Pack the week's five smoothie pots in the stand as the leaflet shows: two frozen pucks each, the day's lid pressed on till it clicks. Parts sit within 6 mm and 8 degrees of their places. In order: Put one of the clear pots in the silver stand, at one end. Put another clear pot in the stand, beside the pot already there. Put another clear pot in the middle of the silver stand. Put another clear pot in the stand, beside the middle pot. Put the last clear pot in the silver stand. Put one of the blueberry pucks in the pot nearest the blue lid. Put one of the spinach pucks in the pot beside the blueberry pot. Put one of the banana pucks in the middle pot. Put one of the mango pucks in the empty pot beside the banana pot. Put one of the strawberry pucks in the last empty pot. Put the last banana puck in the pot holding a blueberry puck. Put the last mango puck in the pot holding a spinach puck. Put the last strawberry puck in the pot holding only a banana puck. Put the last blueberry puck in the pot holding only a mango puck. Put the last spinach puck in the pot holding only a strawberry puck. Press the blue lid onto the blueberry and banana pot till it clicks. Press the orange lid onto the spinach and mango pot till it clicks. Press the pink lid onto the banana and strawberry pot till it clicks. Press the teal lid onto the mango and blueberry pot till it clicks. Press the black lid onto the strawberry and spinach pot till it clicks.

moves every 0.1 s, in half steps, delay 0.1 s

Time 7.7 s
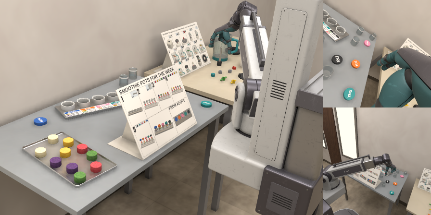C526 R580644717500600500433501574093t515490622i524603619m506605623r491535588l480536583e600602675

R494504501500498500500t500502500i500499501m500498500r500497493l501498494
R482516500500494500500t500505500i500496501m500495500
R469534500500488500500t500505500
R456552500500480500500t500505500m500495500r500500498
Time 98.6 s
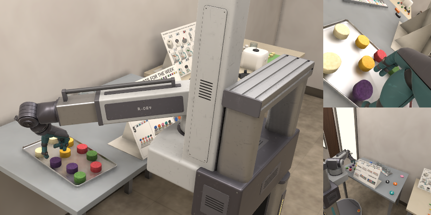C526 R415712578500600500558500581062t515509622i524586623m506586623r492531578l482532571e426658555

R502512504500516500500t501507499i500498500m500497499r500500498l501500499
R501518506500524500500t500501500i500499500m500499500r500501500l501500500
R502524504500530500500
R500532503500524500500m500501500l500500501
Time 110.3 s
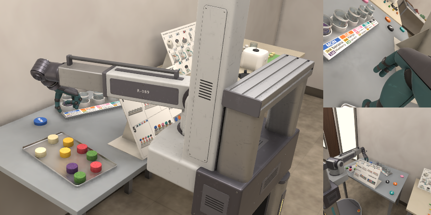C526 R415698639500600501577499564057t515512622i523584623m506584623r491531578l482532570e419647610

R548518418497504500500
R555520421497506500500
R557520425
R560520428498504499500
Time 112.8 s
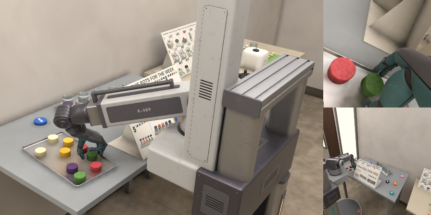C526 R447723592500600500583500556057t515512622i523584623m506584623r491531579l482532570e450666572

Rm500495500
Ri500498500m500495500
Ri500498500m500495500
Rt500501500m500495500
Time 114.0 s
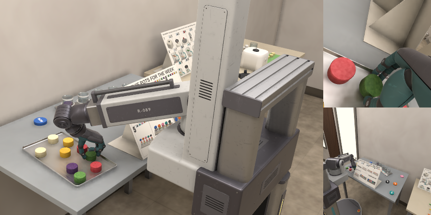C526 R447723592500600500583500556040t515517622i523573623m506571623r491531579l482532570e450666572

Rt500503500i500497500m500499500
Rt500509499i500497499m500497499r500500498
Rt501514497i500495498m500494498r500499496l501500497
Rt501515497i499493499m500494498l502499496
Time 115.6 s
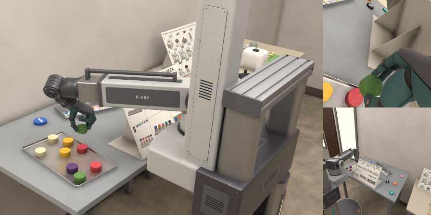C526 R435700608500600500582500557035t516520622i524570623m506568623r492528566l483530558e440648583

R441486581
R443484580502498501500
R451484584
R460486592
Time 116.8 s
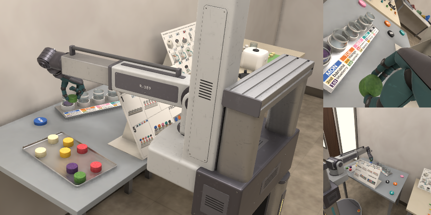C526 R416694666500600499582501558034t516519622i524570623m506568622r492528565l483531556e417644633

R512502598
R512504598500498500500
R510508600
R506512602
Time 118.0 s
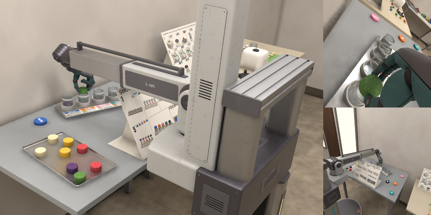C526 R419704709500600499581500558035t516519622i524570623m506568622r492528564l483531556e418652674

hold
hold
hold
R500500500
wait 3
R500502500
R498504499501498498500
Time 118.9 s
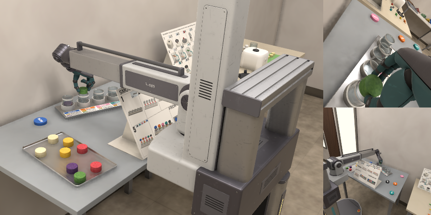C526 R419704708500600499581500558035t515519622i524570623m506568622r492529564l483531556e418652673

R498506499
R500508500
R502510501
R502512501
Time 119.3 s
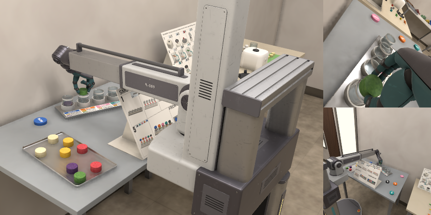C526 R419706708501600500581499559035t515519622i524570623m506568622r492529564l483531556e418653673

R500508500
R500504500
hold
hold
hold
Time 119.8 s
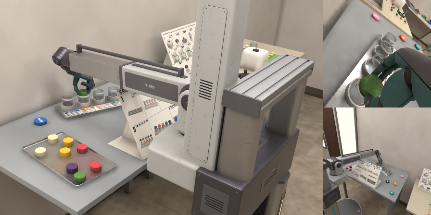C526 R419707708501600500581500559035t515519622i524570623m506568622r492529564l483531556e418655673

Rt500505499i500497500m500499500r500500499l500500501
Rt500501500i500501500m500501500r500500501l500500501
Rt500499500r499500500l501500500
Rt500499500r500500499l501500500
Rt500499500i500501500m500501500r500500499
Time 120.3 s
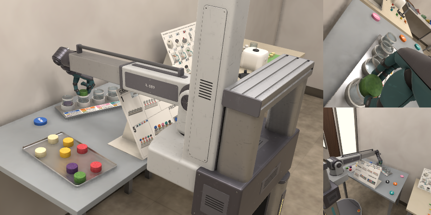C526 R419707708501600500581500559038t515518622i524572623m506570622r492529565l483531557e418655673

Rt500499500
Rt500495500i500505500m500505500r500500501l500500501
Rt500492500i500510500m500511500r499501505l499500505
Ri500511500m500512500r499501506
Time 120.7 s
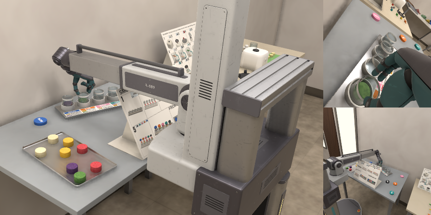C526 R419707708501600500581500559043t515515622i524575623m506573622r493529565l483531557e418655673

Rt500497500l500501509
Rm500504500r500500506l500500505
Rr500500505l500500506
Rr500500504l500500505
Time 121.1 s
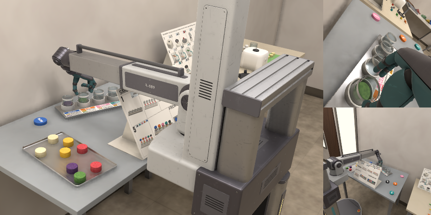C526 R419707708501600500581500559058t515511622i524584623m506583622r492530573l482531565e418655673

Rr499502504l500501505
Rr500501502l500501502
Rm500501500r500501502l500501502
Rl500501502
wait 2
R501476498
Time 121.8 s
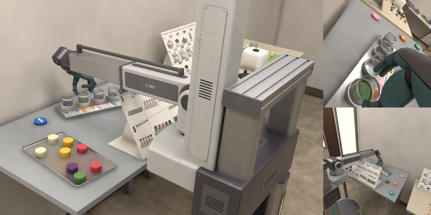C526 R419707708501600500581500559058t515511622i524584623m506584622r492531579l482532570e418655673

R501454493
R497454463
R491466427
R484482406500498500500
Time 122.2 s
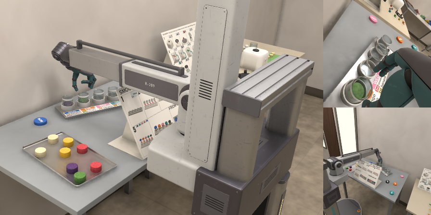C526 R419700704500600500581500559058t515511622i524584623m506584622r492531579l482532571e418648669

R481494401
R480498400
R480496402
R480498402499498502500
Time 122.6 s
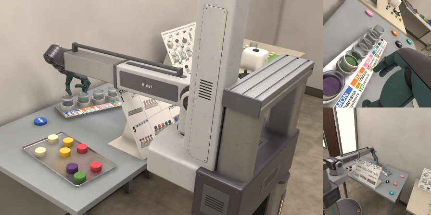C526 R415697683500600501580499560058t515511622i524584623m506584622r492531579l482532571e416646650

R482502399
R484502398
R484500401
R480504400
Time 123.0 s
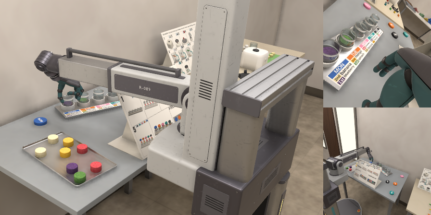C526 R411697661500600501579500561058t515511622i524584623m506584622r492531579l482532571e414646630

R480510402498498499500
R481520404
R482530407497498500500
R479544410497496500500
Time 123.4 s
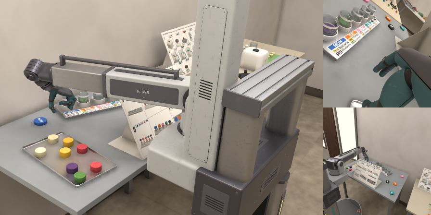C526 R407699639500600501579499561058t515511622i524584623m506584622r492531579l482532571e411648611

R477558415
R483572442
R491582467
R496570489
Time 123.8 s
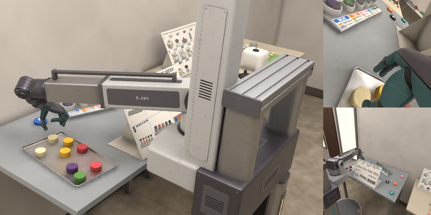C526 R403712622500600501578500563058t515511622i524584623m506584622r492531579l482532571e408658596

R498544499
R499522502
hold
hold
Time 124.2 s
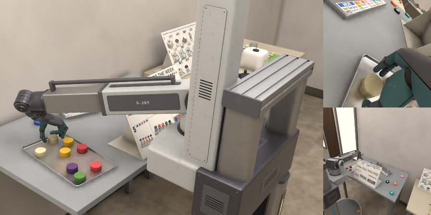C526 R402723620500600500578500563058t515511622i524584623m506584622r492531579l482532571e407668594

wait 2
Rt500502500i500499500m500499500
Rt500505500i500495500m500495500
hold
Ri500496500m500495500
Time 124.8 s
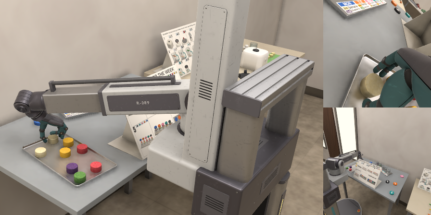C526 R402723620500600500578500563053t515514622i524581623m506582622r492531579l482532571e407668594

Rt500502500i500496500m500496500
Ri500495500m500496500
Rt500502500i500495500m500496500
Rt500502500i500494500m500496500
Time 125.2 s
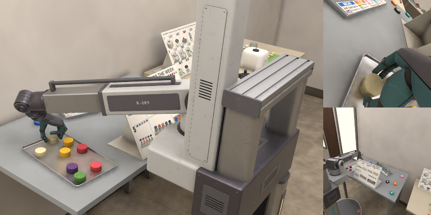C526 R402723620500600500578500563045t515516622i524576623m506576622r492531579l482532571e407668594

Rt500503500i500494500m500496500
Rt500503500i500494500m500496500
Rt499500500i500499500m500496501
Rm500496501
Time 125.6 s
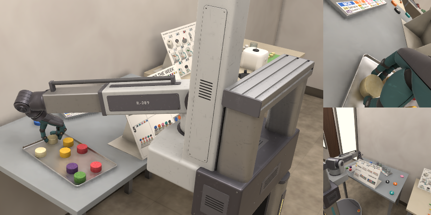C526 R402723620500600500578500563039t515518622i524571623m506571622r492531579l482532571e407668594

Rm500496501
Rt500504499i499496499m500499499r500500499
Rt501509498i499494499m500498498r500500498l501500499
Rt501514498i499492499m500496498r500499496l501499496
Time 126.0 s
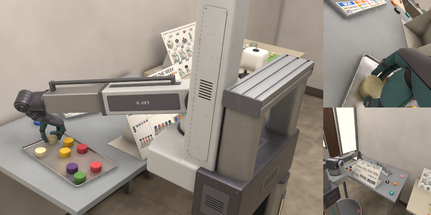C526 R402723620500600500578500563038t515517622i524571623m506569623r492531578l482532571e407668594

Rt501511499i500494500r500499496l502499496
Rr500499496l502499496
Rt501509498i499494499r500499496l502499496
Rr500499496l501499496
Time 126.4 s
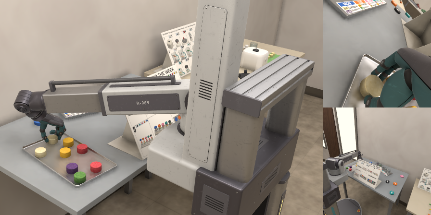C526 R402723620500600500578500563035t515519622i524570623m506569623r492530575l483531566e407668594

hold
Rr500499496l501500497
hold
Rr500499496l500500497
Rr500499496
hold
Rr500500497l500501499
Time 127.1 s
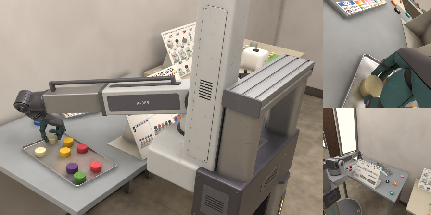C526 R402723620500600500578500563035t515519622i524570623m506569623r492528568l483530559e407668594

R502488504
R503466505
R504440508r500501497
R504418514
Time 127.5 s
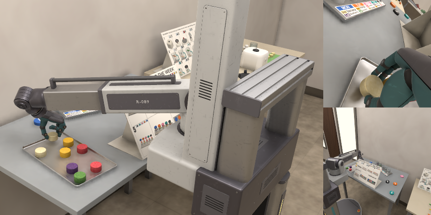C526 R403718620500600500578500563035t515519622i524570623m506569623r492528566l483531558e408665595

R508412530500502500500
R515422557500508500500t501510498m500496499l501500500
R520440579500512500500t501511498i499493499m500495498
R523454587500512500500t501512498
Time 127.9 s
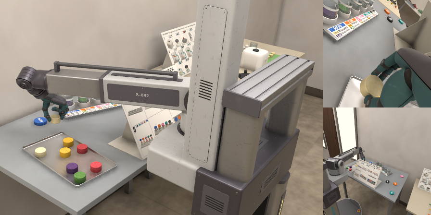C526 R405700629499600500580501560035t515519622i524570623m506569623r492529565l483531557e409650601

R525470589501508498500r499500498
R527480593501506498500t501510498m500496499
R527490596500506500500t501511498
R527498596t501510498r500500498
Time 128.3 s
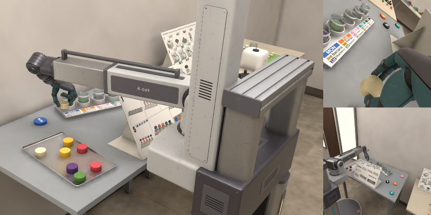C526 R411694648500600499584500555034t515519622i524569623m506568622r492529564l483531557e412643618

R529502597503502500500t501511498
R531502597503502500500t501512498m500495499
R534502596
R538500592500502500500
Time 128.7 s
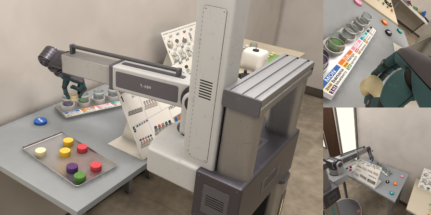C526 R417694669500600500585500553034t515520622i524570623m506568623r492529564l483531557e417643637

R540500593500504500500
R540502593
R537506596503502500500t501510498m499496498
R533508598t501511498m499495498
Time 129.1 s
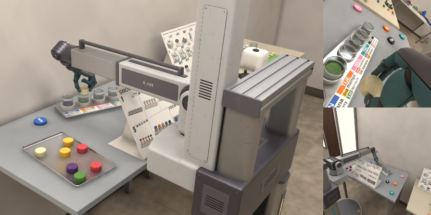C526 R426694689500600499586501551034t515520622i524570623m506568623r492529564l483531557e423643655

R530508595500502500500t501512497
R531504591
R530510585503502500500
R531522581503502500500
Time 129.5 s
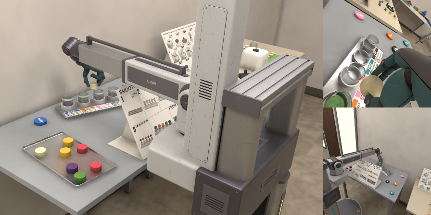C526 R432696710500600499587501550034t515520622i524570623m506568622r492529564l483531557e428645674

R524530562
R510532532
R502526510
Rt500507499i500494499m501497499
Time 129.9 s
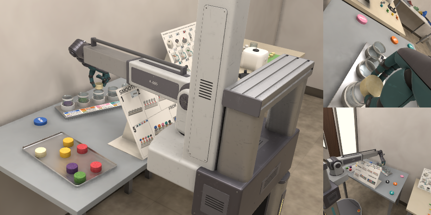C526 R436702720500600500587500549034t515520622i524570623m506568622r492529564l483531557e431650685

hold
Rl500500501
Rt500508498i499495499
hold
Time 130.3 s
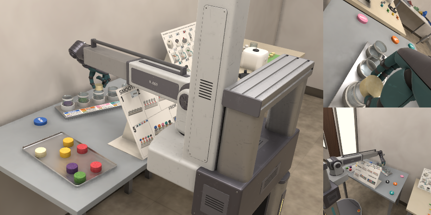C526 R437703720500600500587500549035t514519622i524569623m507568622r492529564l483531557e431651685

hold
R498500499
Rt502509499r499500499l501500501
hold
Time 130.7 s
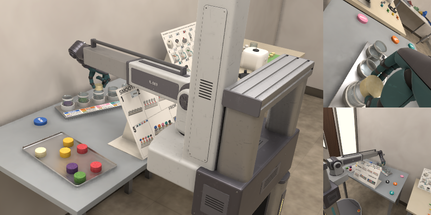C526 R436703720500600500587500549035t514519622i524569623m507568622r492529564l483531557e431651685

hold
R500500500500502500500
R500504500
R499508502
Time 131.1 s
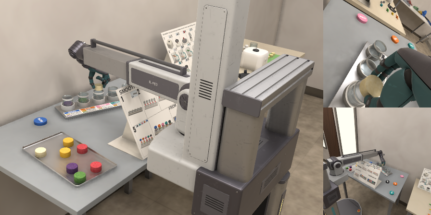C526 R436703720500600500587500549035t515519622i524569623m507568622r492529564l483531557e431651685

R499510502
R499510502
R500508500
R500508500
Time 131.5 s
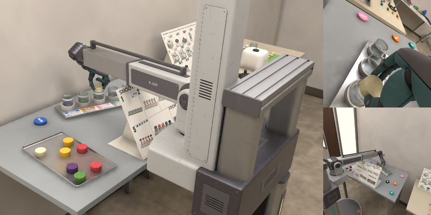C526 R436705720500600500587500548035t515519622i524569623m507568622r492529564l483531557e431653685

R498508499
R499506502
hold
hold
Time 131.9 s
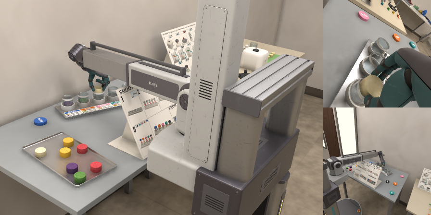C526 R436707720500600500587500548035t515519622i524569623m507568622r492529564l483531557e431654685

R500500500
hold
Rt500504500i500497500m500499500
Rt500501500i500501500m500501500r500501500l501500500
Rt500499500r500500501l501500500
Rm500501500r500500499l500500501
Rt500499500i500501500m500501500r500500499l500500501
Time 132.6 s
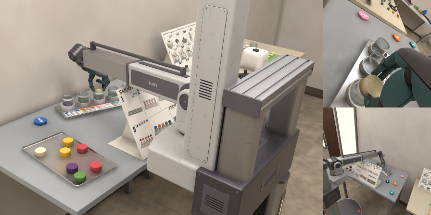C526 R436707720500600500587500548037t515518622i524571623m507570623r492529565l483531557e431655685

Rt500499500r500500499l499500500
Rt500495500i500505500m500505500r500500501l500500501
Rt500492499i500510500m500510500r500500505l500501504
Rt500492500i500512500m500512500r499501510l500500508
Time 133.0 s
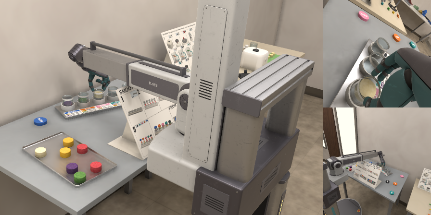C526 R436707720500600500587500548043t515515622i524574623m507573623r492529565l482531557e431655685

Rt500496500m500509500l500501510
Rt500499500r499502508l500501509
Rt500502500i499501500r500501503l500501502
Rr500501502l500501502
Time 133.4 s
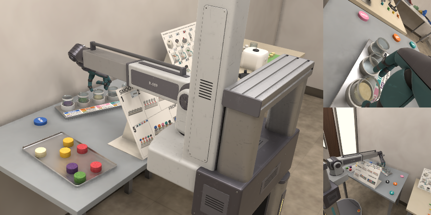C526 R436707720500600500587500548059t515510622i524584623m507583623r491530576l482532568e431655685

Rr500501501l500501502
Rl500500503
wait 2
R500476500
R499454494
R494456466
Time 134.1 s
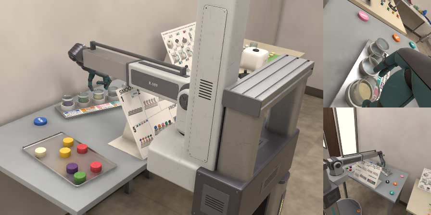C526 R436705720500600500587500549058t515511622i523584623m507583623r491532578l482532570e431653685

R486472436
R478486417498498499500
R473494407
R474498403500498500500
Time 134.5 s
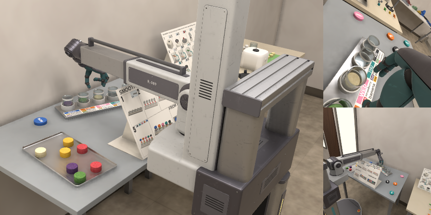C526 R433698708500600500587500549058t515511622i523584623m507584623r491532578l482532570e429647674

R476498401
R474496403
R471496403497498500500
R473496404
